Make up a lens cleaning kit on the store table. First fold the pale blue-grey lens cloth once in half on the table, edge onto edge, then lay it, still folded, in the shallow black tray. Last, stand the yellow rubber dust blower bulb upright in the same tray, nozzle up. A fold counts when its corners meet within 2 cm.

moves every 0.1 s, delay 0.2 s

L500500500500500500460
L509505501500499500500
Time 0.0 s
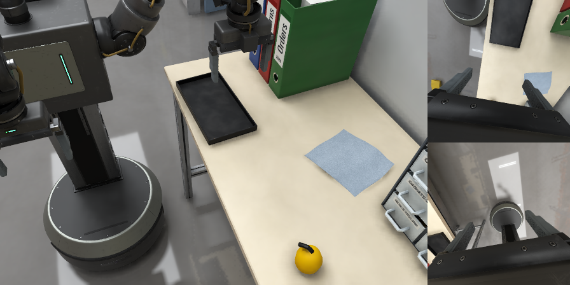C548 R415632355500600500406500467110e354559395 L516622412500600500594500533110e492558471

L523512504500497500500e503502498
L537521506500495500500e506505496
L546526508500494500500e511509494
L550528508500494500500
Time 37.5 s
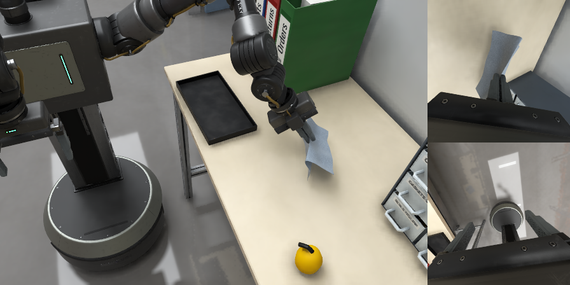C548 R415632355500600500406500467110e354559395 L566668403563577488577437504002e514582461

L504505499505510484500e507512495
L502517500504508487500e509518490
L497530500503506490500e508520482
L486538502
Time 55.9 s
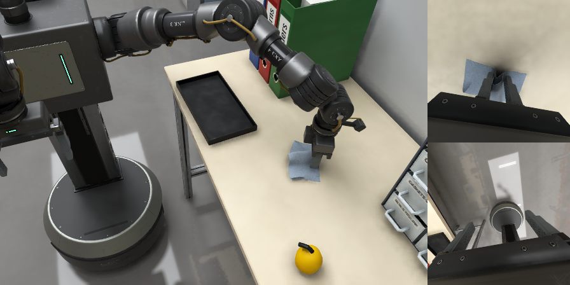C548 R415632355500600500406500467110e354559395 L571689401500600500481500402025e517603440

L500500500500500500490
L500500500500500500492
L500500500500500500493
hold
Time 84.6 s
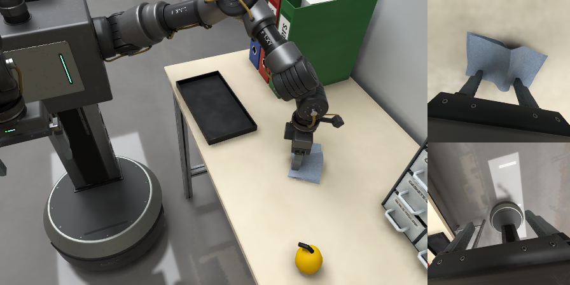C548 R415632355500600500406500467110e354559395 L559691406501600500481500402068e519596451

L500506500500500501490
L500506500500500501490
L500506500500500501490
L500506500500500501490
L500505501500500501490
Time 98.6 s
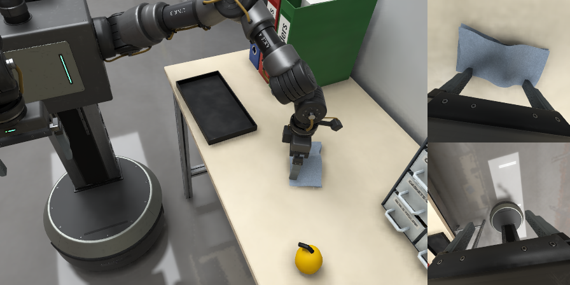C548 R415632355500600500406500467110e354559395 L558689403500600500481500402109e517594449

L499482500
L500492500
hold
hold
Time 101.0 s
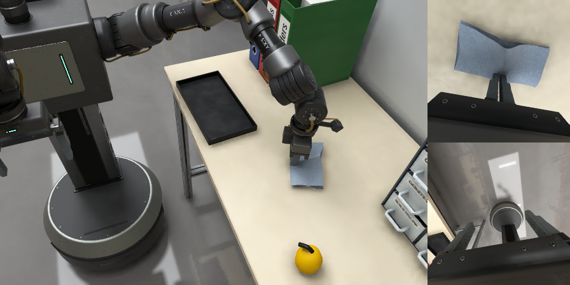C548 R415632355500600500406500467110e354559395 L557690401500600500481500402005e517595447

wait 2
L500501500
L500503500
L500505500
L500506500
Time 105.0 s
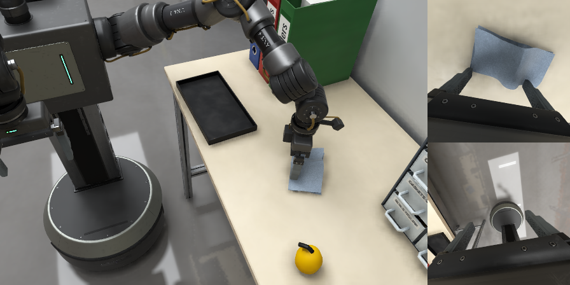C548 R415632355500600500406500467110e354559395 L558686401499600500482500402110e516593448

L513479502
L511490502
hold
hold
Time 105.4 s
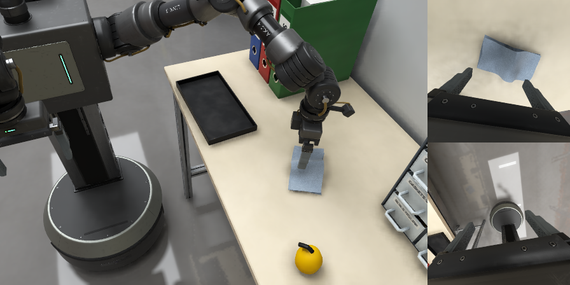C548 R415632355500600500406500467110e354559395 L561677402499600500482500402110e514590446

hold
L512500494500503500470
L525502488500506499500
L529513487500507499500
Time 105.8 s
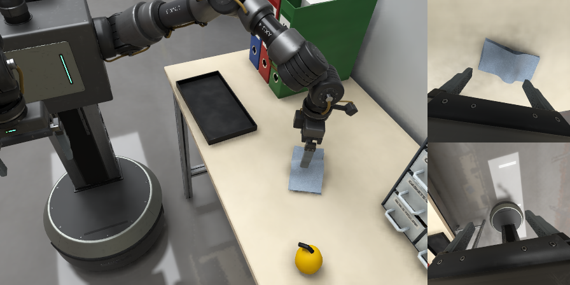C548 R415632355500600500406500467110e354559395 L563676402499600500481500402110e514591444

L522525490500505499500
L511531495499503500500
L504527498
L500516500
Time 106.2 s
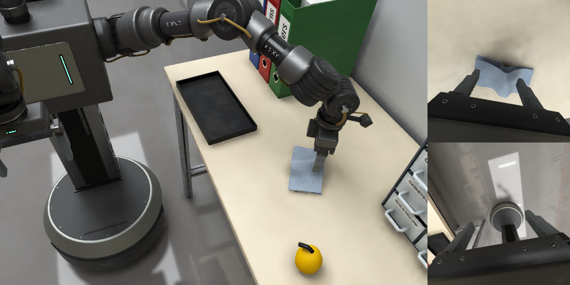C548 R415632355500600500406500467110e354559395 L572684397500600501474501404080e515601436

hold
L499501500
hold
hold
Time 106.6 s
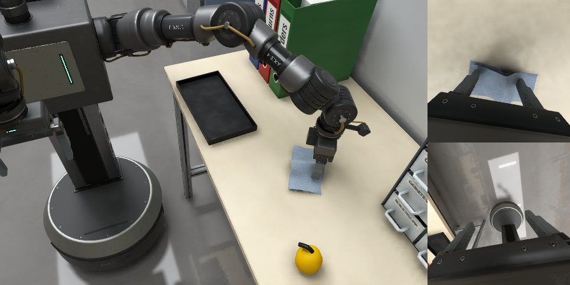C548 R415632355500600500406500467110e354559395 L572688397500600500473500404080e516604436

L500500500500500500460
L500500500500500500460
L500499500500500500460
L500499500500500500460
L500499500500500500460
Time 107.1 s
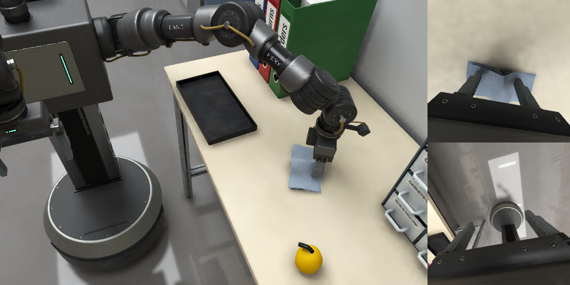C548 R415632355500600500406500467110e354559395 L572688398500600500473500404063e516604436

L500500500500500500490
L500500500500500500490
L499500500500500500492
L499500500500500500492
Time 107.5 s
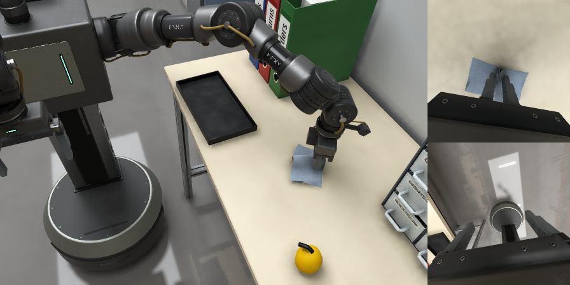C548 R415632355500600500406500467110e354559395 L572688397500600500474500404016e516604436

hold
hold
L500500500500500500497
hold
L500500500500500500504
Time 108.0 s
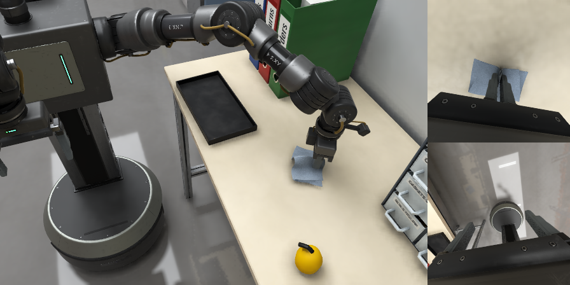C548 R415632355500600500406500467110e354559395 L572688397500600500474500404003e516603436

hold
hold
L500500500500500500497
hold
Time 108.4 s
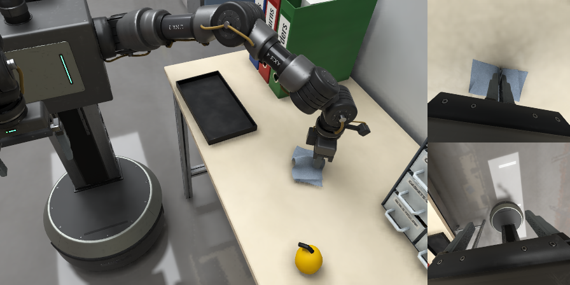C548 R415632355500600500406500467110e354559395 L572688397500600500474500404005e516604436

hold
L500500500500500500504
hold
hold
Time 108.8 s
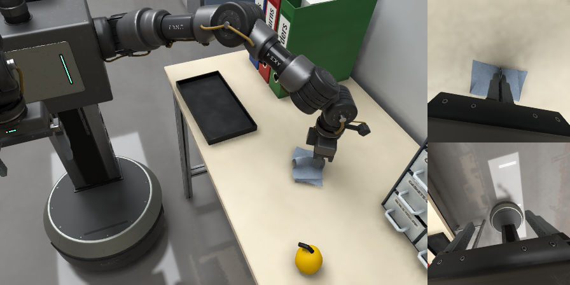C548 R415632355500600500406500467110e354559395 L572688397500600500474500404003e516604436

hold
hold
L499500500500500500540
L499499500500500500540
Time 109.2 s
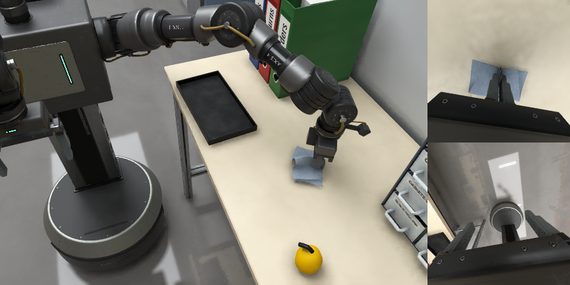C548 R415632355500600500406500467110e354559395 L572688397500600500474500404004e516604436

L500499500500500500540
L500499500500500499540
L500500500500500499540
hold
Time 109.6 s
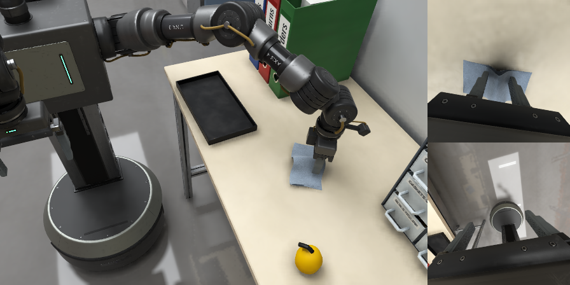C548 R415632355500600500406500467110e354559395 L572688397500600500474500404055e516603436

hold
hold
L500498500
L500497500
L500494500
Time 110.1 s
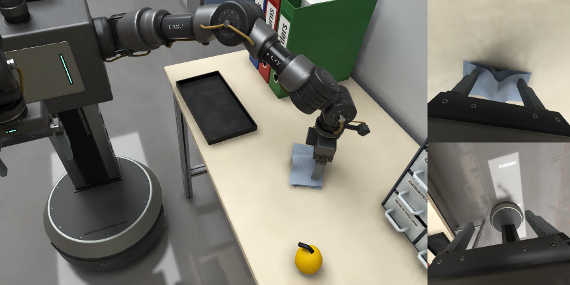C548 R415632355500600500406500467110e354559395 L572688397500600500474500404084e516603437

L500492500
L499484500
L499474500
L497465501
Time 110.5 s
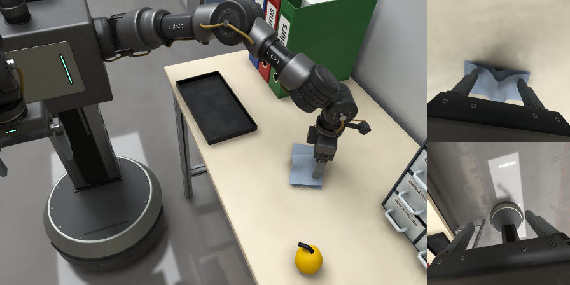C548 R415632355500600500406500467110e354559395 L572686397500600500474500404084e515602437

L494461501
L487467502501500500500
L480481503
L481493503
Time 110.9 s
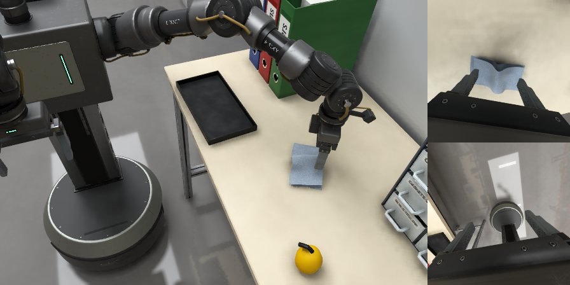C548 R415632355500600500406500467110e354559395 L571675398501600499474500404084e513596437

L488499502
L496500501
hold
hold
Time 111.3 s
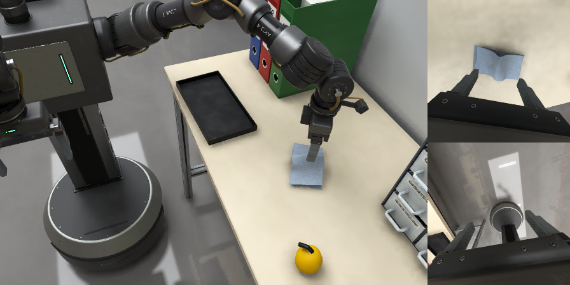C548 R415632355500600500406500467110e354559395 L565670399501600500473500404084e511589440

L510511499
L518522499
L520536499500500501500
L514541499
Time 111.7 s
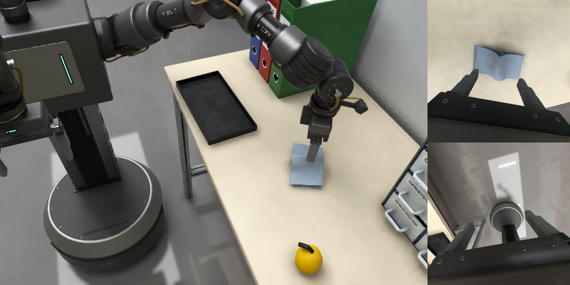C548 R415632355500600500406500467110e354559395 L567672399501600500474501404084e512593438

L506538500
L501529500
L499516500
hold
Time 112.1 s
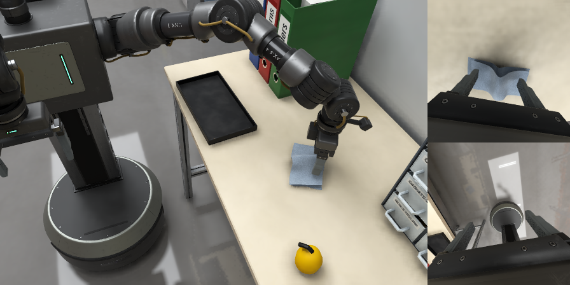C548 R415632355500600500406500467110e354559395 L571685398499600501474500404084e515601437

hold
hold
hold
hold
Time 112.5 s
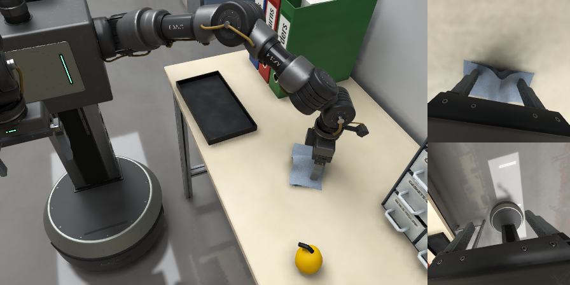C548 R415632355500600500406500467110e354559395 L571689398500600500474500404084e516603437

L499500500500500500490
L499500500500500500490
L500500500500500500490
L500499500500500500490
L500499500500500500490
L499500500500500500490
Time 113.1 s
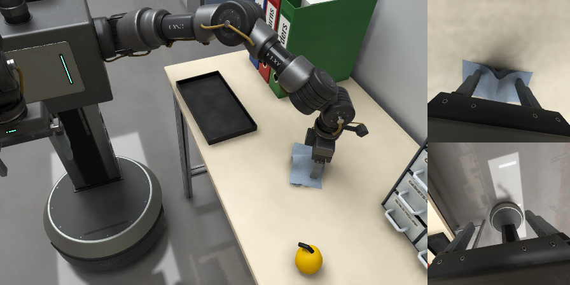C548 R415632355500600500406500467110e354559395 L571689398500600500474500404074e516603437

L500500500500500500490
L500500500500500500490
L500499500500500500490
L499500500500500500490
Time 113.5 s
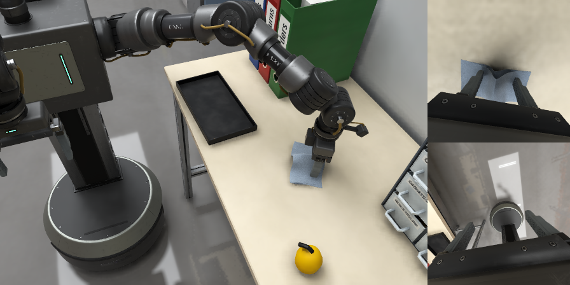C548 R415632355500600500406500467110e354559395 L571689398499600500474500404064e516603437

L499500500500500500490
L500500500500500500490
L500499500500500500490
L500499500500500500490
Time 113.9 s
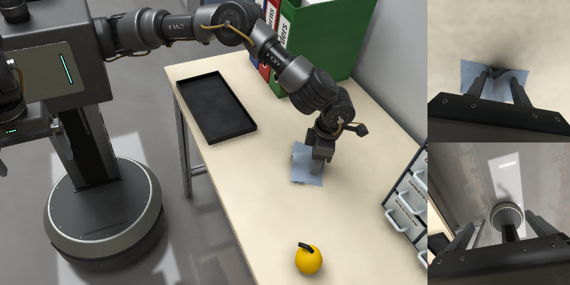C548 R415632355500600500406500467110e354559395 L571689398499600500474500404045e516603437

L500499500500500500490
L500500500500500500490
L500500500500500500490
L500500500500500500490
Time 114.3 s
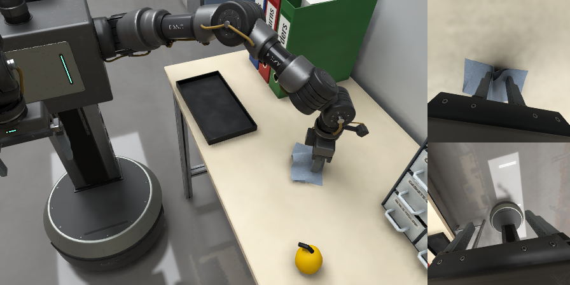C548 R415632355500600500406500467110e354559395 L571689398499600500474500404026e516603437

L500500500500500499490
L499500500500500499493
hold
L499500500500500500497
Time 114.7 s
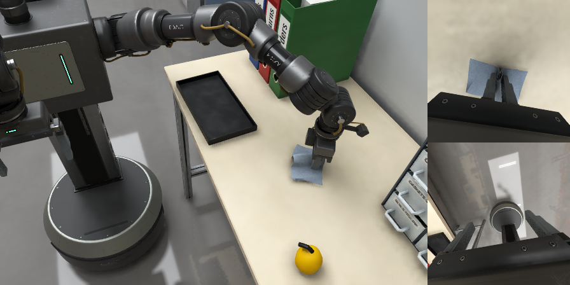C548 R415632355500600500406500467110e354559395 L571689398500600500474500404013e516603437

hold
hold
hold
hold
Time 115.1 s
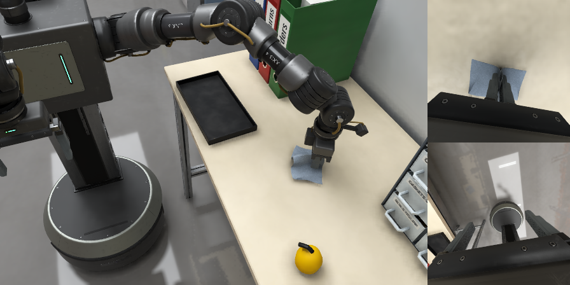C548 R415632355500600500406500467110e354559395 L571689398500600500474500404005e516603437

L500502501500500501507
hold
hold
hold
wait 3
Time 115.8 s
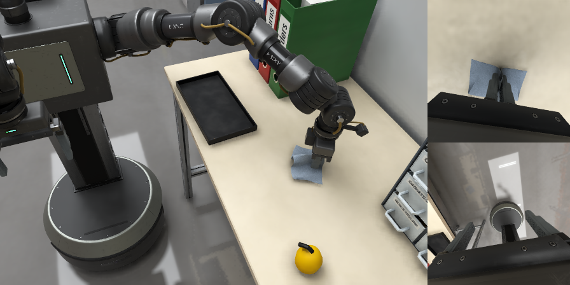C548 R415632355500600500406500467110e354559395 L571689398500600500474500404006e516603437

R500499500 L500500500
R500495500e500495500 L500496500e501498499
R500490500e500490500 L500490500e501492499
R500484500e500483500 L500484500e501485500
R500479500e500479500 L500479500e500479500
R499473500e500475501 L500473500500500499490e499475500
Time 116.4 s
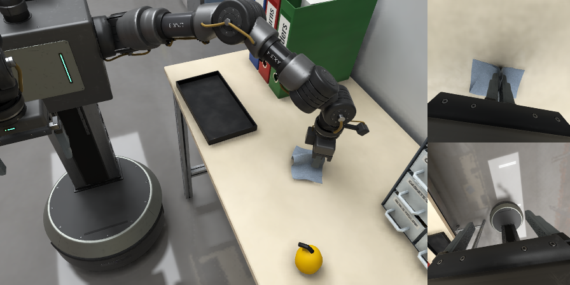C548 R415630355500600500406500467110e354557395 L571687398499600500474500404004e516602437

R499469500e500474503 L500468500e499472500
R499471501e500475502 L500471500500500500514e499474500
R500474501e500476501 L499474500500500500503e499475499
R500477500e500477499 L500477500e500477499
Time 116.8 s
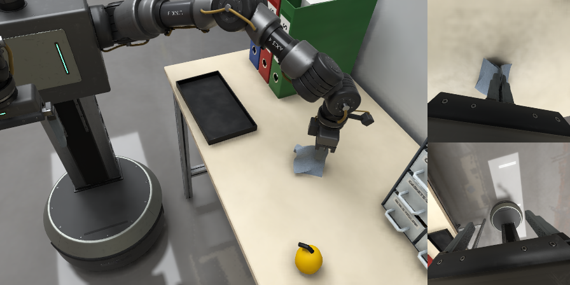C548 R415621355500600500406500467110e354549395 L571678398500600500474500404003e516593437

R500506499e499497495 L500506499e503500500
Re500513499 Le501514500
hold
hold
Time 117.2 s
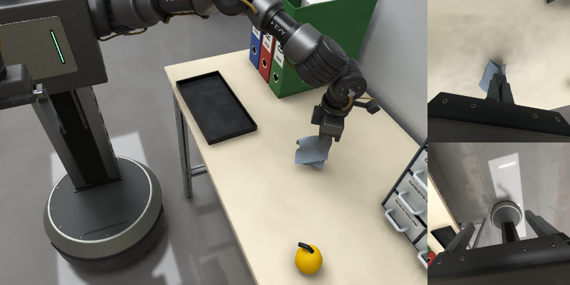C548 R415616356500600500406500467110e354544394 L571673398500600500474500404004e517589437

hold
hold
hold
hold
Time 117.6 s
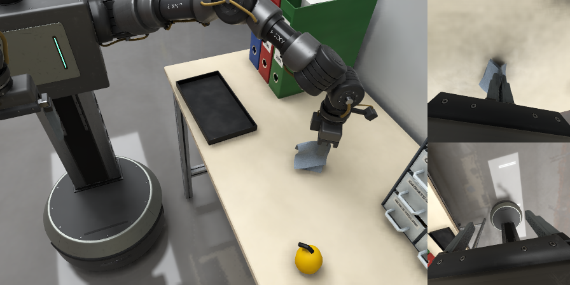C548 R415617355500600500406500467110e354545395 L571674398500600500473500404004e516589437

hold
R500498501 L500497501
R499492501e500495501 L499491501e499494500
R499485500e500487501 L499484500e500486500
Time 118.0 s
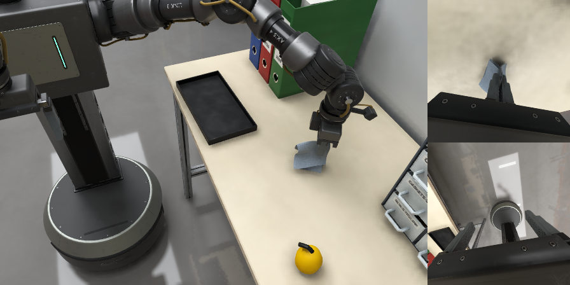C548 R415617355500600500406500467110e354545395 L571674398500600500473500404004e516590437

R499478500e500479500 L500478500e500479500
R499473500e500475501 L500473500e499474500
R500470501e500474503 L500470500e499473500
R500472500e501475502 L499472500e499474500
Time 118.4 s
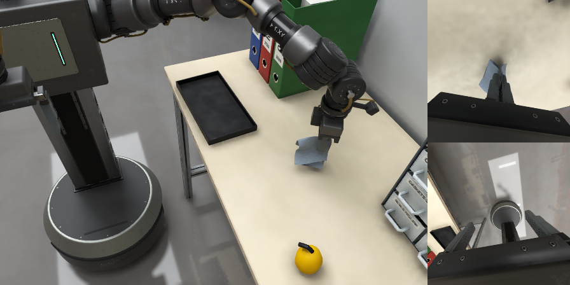C548 R415612355500600500406500467110e354541396 L571669398500600500474500404004e516585437

R500473500e501475501 L500473500e500475500
R499475500e500475500 L500475500e500475500
R500475500e500475501 L500475500e500475500
R499477500e500476500 L500477500e500476500
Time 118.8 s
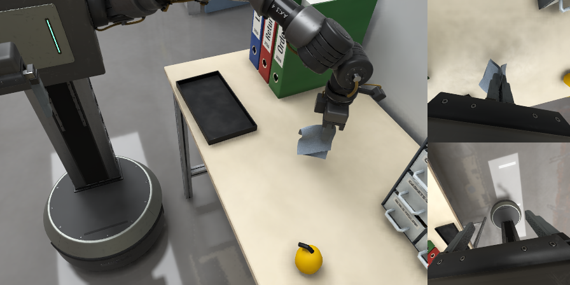C548 R415602355500600500406500467110e354532396 L571659398500600500474500404004e516575437

R499476500e500476500 L500476500e500476500
R499476500e500476499 L500476500e500476500
R500475500e500476500 L499474500e500476500
R500476500e500477500 L499476500e500477501
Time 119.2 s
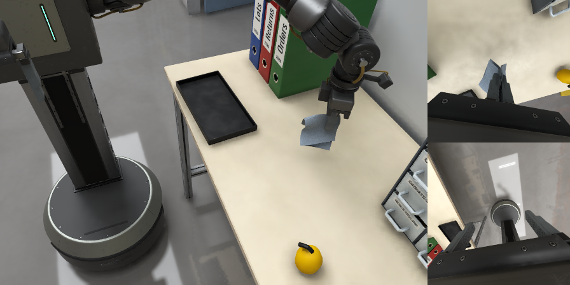C548 R415591355500600500406500467110e354520397 L571649398500600500474500404004e515564437

R500478500e500477500 L500477500e501478501
R500478500e500477500 L500478501e500477500
R500477500e500477500 L500477500e500477500
R499477500e500477499 L499477500e500477500
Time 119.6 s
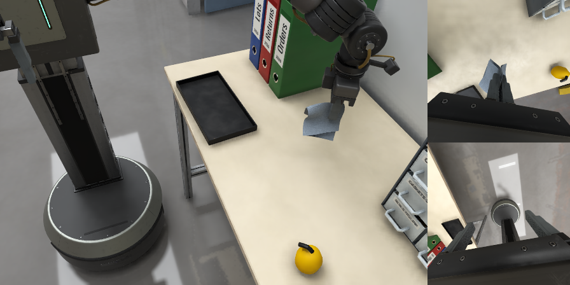C548 R415583355500600500406500467110e354514397 L571641398500600500473500404004e516557437

R499481500e500478497 L499481500e501479500
R499488500e499483497 L500487500e502485500
L500495500e501492500
hold
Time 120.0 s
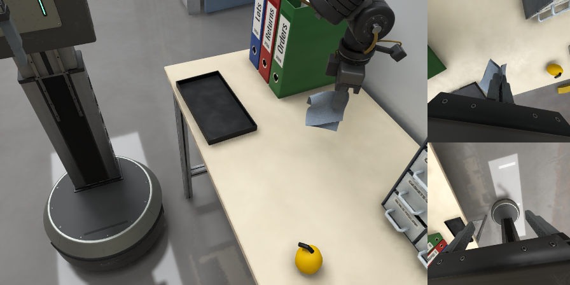C548 R415575355500600500406500467110e354503396 L571632398500600500473500404004e516547437

hold
hold
hold
L488504513500496500500
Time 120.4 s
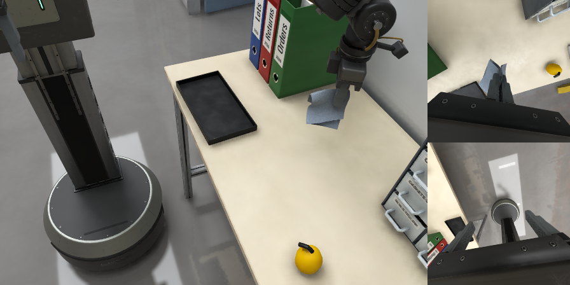C548 R415574355500600500406500467110e354503396 L571632398500600500474500404004e516547437

L476510526500493500500
L465516538500490500500
L461517543500489500500
L458518544500489501500
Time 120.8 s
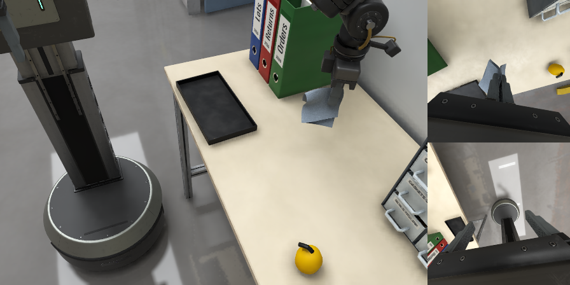C548 R415574355500600500406500467110e354503396 L566634404500600500479500402004e519542449

L458518543500489501500
L458519542500488501500
R500500499 L459519543500488501500
L459519544500488501500
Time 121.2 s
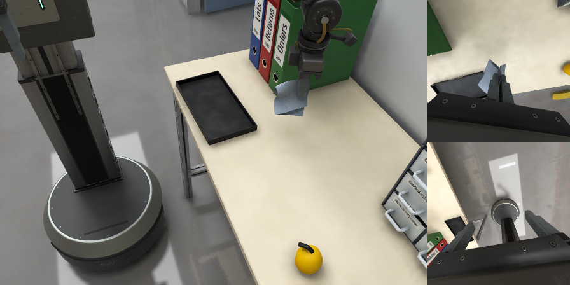C548 R415574356500600500406500467110e354503396 L553640418500600500492500400004e522540466

L459519544501488500500
L459520544501488500500
L459520543501489501500
L459520542500489501500e495511538
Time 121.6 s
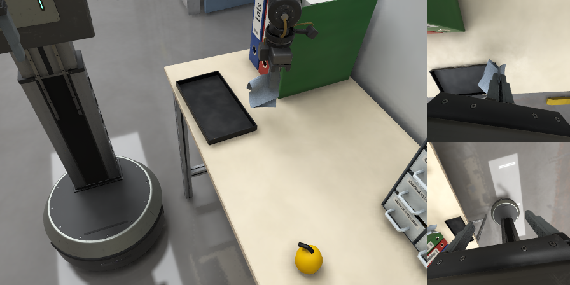C548 R415574356500600500406500467110e354503396 L536648437500600499510499400004e526548491

L459521542500490501500e492500529
L460522543501490500500
L460523543501491500500
L462523541500492500500
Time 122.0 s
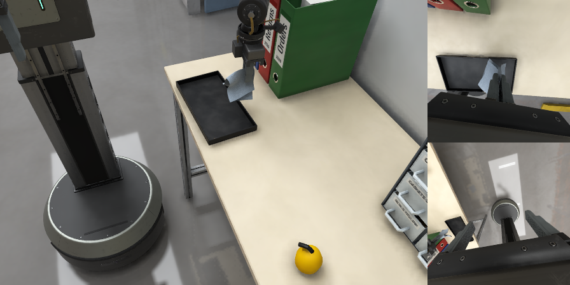C548 R415574355500600500406500467110e354503396 L523655451500600499522499402004e524550502

L464523538500493501500
L469520533500494501500
L475515526500495501500
L486508515500497500500
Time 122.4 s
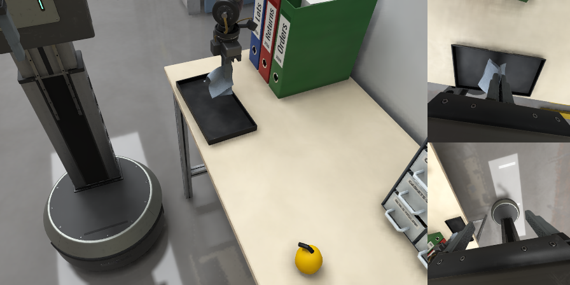C548 R415574355500600500406500467110e354503396 L508665468500600499533500406004e522550508

L494503506
hold
hold
L500507499
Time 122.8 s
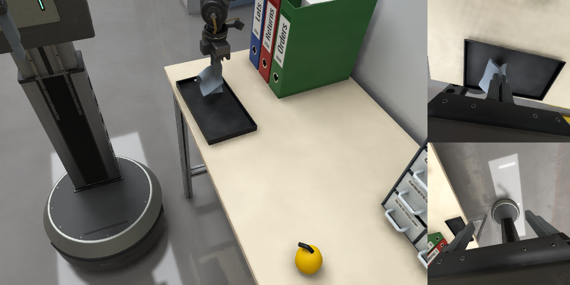C548 R415574355500600500406500467110e354503396 L503668474500600499537499407004e522550509

L501514498501500500500
L501519498
L502520498
L500520500
